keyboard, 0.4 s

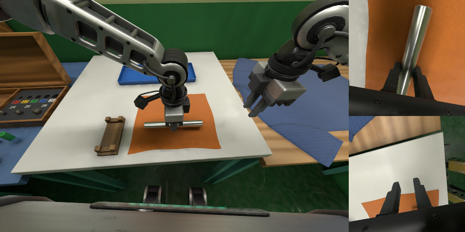R 232 269 229, 0 100 0, 5 0 -100, 26. L -3 341 222, 0 100 0, -5 0 100, 25. Base. Head 2 53. Camera 366, 0 80 60, 100 0 0

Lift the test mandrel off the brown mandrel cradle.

L> d1 f7 s1 x25
